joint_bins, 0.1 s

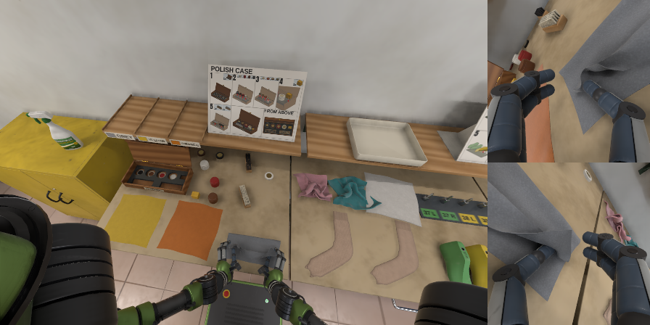R joints -58 -30 84 -36 -22 110, 313 -98 836, 91 0 -41, 33 -57 75, 37, tips 0 -28 145, 12 27 146, -12 27 146. L joints -54 -31 85 -31 -20 102, 313 107 837, 91 0 -41, -34 -57 -75, 38, tips 0 28 145, 12 -27 146, -12 -27 146. Torso joints 814. Base. Camera 104 11 1811, 59 9 -80, 14 -99 0

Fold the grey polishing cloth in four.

123 125 132 127 125 133 76 128 128 128 128 128 128 128 128 128 124 125 132 129 125 131 74 128 127 127 128 128 128 128 128 128 128 128 128 128
